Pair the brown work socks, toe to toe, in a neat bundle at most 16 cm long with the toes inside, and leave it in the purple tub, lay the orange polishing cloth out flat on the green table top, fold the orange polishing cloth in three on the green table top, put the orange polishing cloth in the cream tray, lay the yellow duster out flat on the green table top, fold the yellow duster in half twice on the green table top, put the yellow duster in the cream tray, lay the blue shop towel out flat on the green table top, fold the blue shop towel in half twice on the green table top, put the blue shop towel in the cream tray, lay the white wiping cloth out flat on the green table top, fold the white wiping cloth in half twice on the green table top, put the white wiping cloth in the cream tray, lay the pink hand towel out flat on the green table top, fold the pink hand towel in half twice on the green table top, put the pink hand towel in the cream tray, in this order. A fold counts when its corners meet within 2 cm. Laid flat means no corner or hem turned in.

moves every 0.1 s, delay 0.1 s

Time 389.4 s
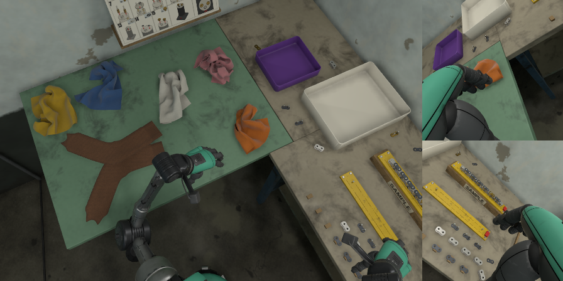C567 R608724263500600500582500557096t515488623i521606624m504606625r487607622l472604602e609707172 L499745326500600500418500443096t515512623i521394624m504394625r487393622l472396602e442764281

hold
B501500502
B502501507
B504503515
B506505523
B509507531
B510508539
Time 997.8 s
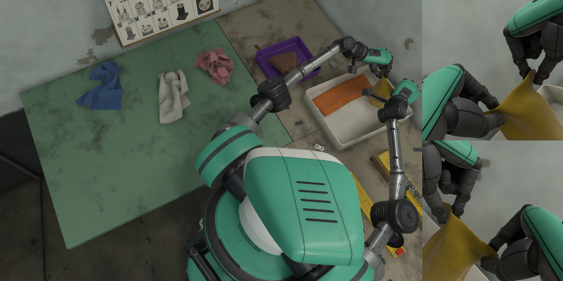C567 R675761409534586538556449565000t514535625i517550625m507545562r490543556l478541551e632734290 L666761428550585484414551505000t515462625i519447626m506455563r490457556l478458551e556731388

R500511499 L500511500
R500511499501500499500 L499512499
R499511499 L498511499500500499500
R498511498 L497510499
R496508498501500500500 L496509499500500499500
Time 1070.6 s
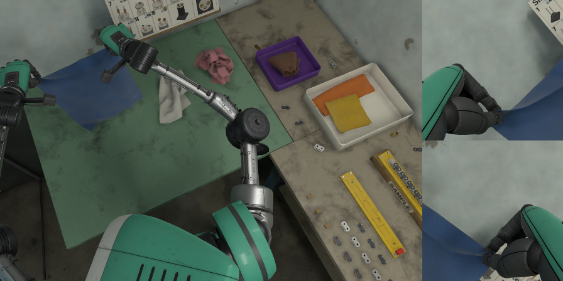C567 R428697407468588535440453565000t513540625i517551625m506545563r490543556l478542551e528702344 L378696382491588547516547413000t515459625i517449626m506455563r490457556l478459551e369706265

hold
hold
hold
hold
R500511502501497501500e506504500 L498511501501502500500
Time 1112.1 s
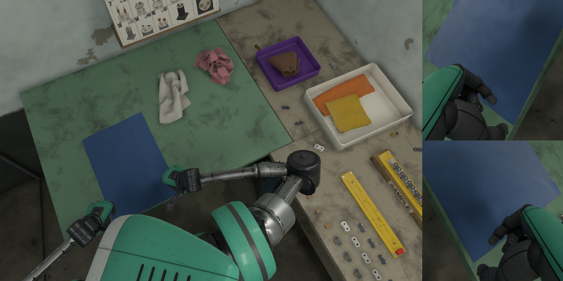C567 R471791325511599493417514554018t515523625i515569625m506543574r490541566l479539559e570727322 L416791297499599486495486401018t515476625i515431625m507456574r490460566l478461559e361729214

R500513503 L500513500
R500511502 L500510500
R500509501 L500509500
R500507501 L500508500
R500507500 L500507500
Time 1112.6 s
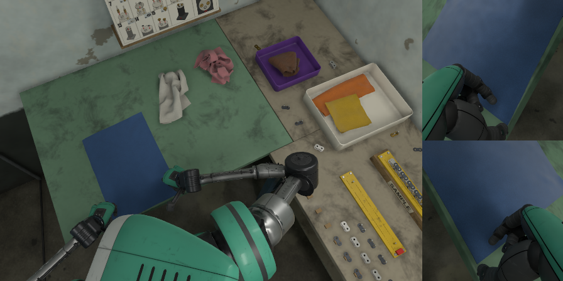C567 R471797326511599492417514554018t515523625i515569625m506543574r490541566l479539559e570729321 L416797297499599486495486401018t515476625i515431625m506456574r490460566l478461559e362732214

R500505500 L500505500
R500504500 L500503500
R500502500 L500502499
Rt500501500
R502501497i500502501 L501502498
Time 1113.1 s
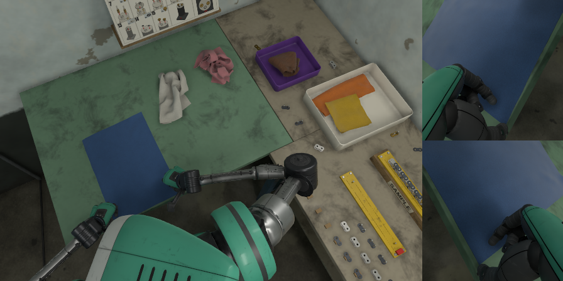C567 R471798327511599493417513554017t515523625i515568625m506543574r490541566l479539559e569730321 L416798297499599487495487401017t515476625i515431625m507456574r490460566l478461559e362732213

R503501494 L502502496
R505502490 L503502493
R506502488i500501500 L504502491
R506502489 L504502491i500499501
R505502492 L503502493
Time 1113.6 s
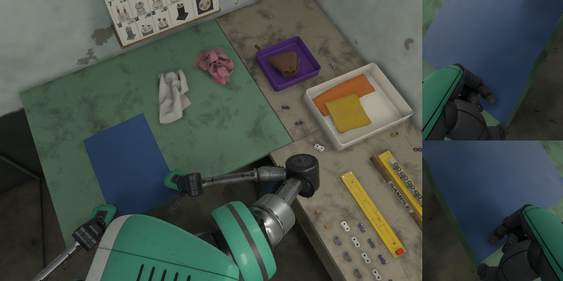C567 R473798323511599493417513554018t515524625i515570626m506543574r490541566l479539559e571729320 L417798295499599487495487401018t515476625i515431625m507456574r490460566l478461559e362732212

R503502496i500499500 L501502495
hold
R501502499
Li500501500
Ri500498500
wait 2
R502498498502500502500t500499500i499500500 L499499497502500500500t500501500
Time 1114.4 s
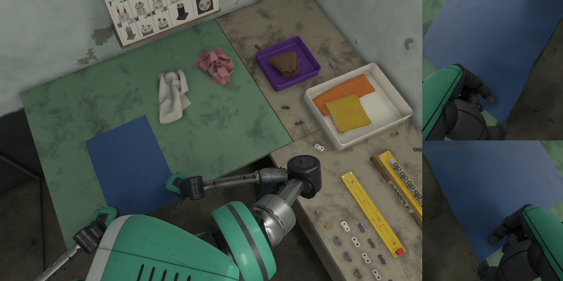C567 R473798322511599493417513554017t515524625i515569625m506543574r490541566l479539559e572729320 L418798294499599487495487401018t515476625i515430626m507456574r490460566l478461559e362731211

R504495497504500506500t500498500i500501500 L500496496506500500500t500502500i500500499
R504493497505500508500i500502500 L500493495509500500500i500499499
R504494496506500509500 L501493495511500499500
R504497496507500511500 L501497494513500499500i500499500
R505500494509500513500 L501500493516500499500
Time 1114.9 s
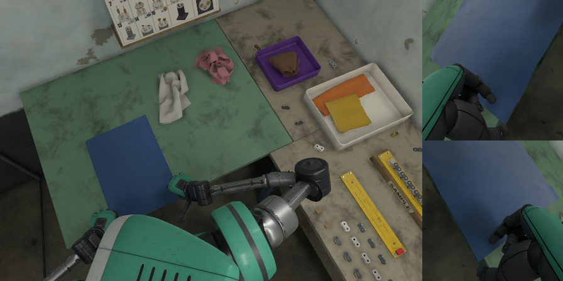C567 R475796321497600502416496555020t515522625i515571626m506543574r490541566l479539559e578725315 L418796292500600503495503400020t515478625i515429625m507456574r490460566l478461559e361727204

R507502494510500514500 L501502491517500499500
R507502492510500514500 L502502489517500499500
R507503492509500515500 L503504489517500499500
R507504492510500515500 L503505490518500499500
R506505493510500515500 L502505491518500499500
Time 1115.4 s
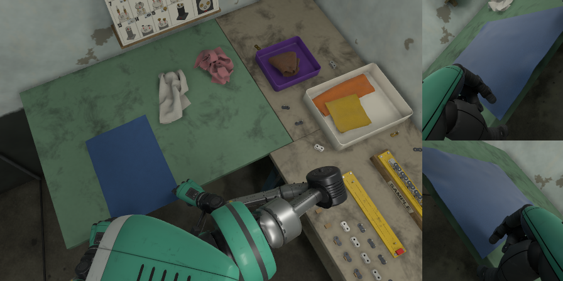C567 R477797318473594518421467552020t515522625i515571626m506543574r490541566l479539559e585721308 L419797288501595532495532405020t515478625i515429625m507456574r490460566l478461559e363722194

R505505493510500514500 L501505492518500499500
R504505495510500515500 L501506493518500499500
R503506496510500515500 L501506495518501499500
R501506498509500513500 L501506498516501499500
R499507499508500511500 L501506500514500499500e505514502
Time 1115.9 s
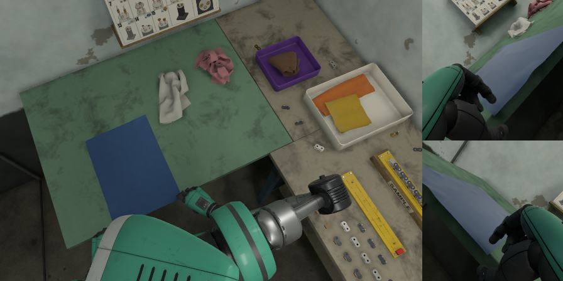C567 R478799316451581533432441544020t515522625i515571626m506543574r490541566l479539559e586726303 L419799286503581559495559419020t515478625i515429625m507456574r490460566l478461559e366726191

R498507501507500511500 L501506502513500499500
R497508501507500511500e492517499 L501506504513500499500
R496506501507500511500 L502506505512500499500
R495505502507500510500 L502505505511500499500
R495503503 L501503506508500499500
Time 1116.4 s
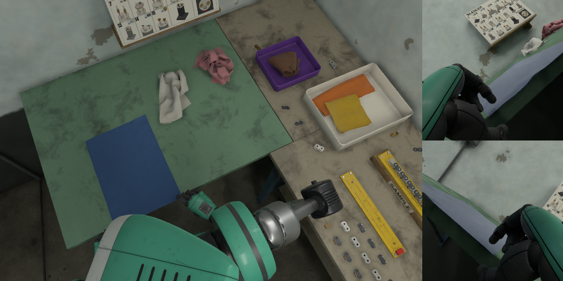C567 R476802316437566541445425536020t515522625i515571626m506543574r490541566l479539559e582734302 L420802288504567575496575434020t515478625i515429625m507456574r490460566l478461559e370734192

R494501504 L500501506
R494499504500500500500 L500500507
R494500505 L499500508
R494500506 L499500509
R493500506 L499500509
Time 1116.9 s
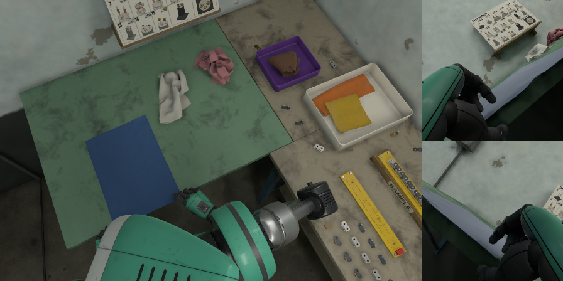C567 R473803319436564542446423535020t515522625i515571626m506543574r490541566l479539559e581736302 L420802292505564577497577436020t515478625i515429625m507456574r490460566l478461559e371737194

R496499504
L500499502
hold
hold
R500500500
R499497500t500502500i500498500 L499497500t500498499
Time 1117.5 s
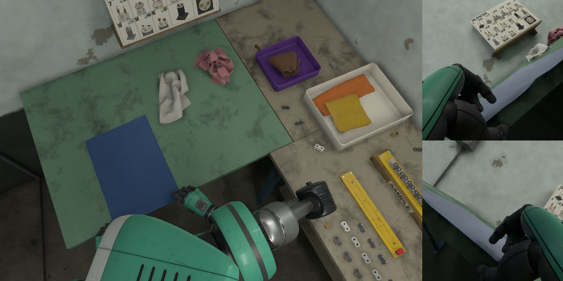C567 R472802320436564542446423535020t515522625i515571626m506543574r490541566l479539559e580737303 L420802294505564577497577436020t515478625i515429625m507456574r490460566l478461559e371737194

R499492500 L498492499t500493499i500504500m500501499r500500499l501500499
R500490500t500503500 L498490499t500497500i500501500m500501500r500500501l501500500
R501493500t501507499i501494499m500500499r500500499l500500499 L498494499t500500501
R502498500t500503500i500497500m500501501r500499500l500500501 L498498499t500496499i500505499m500500499r500500499
Rt500503499m500501501l500500501 Lt500498500i500504500m500499500r499500500
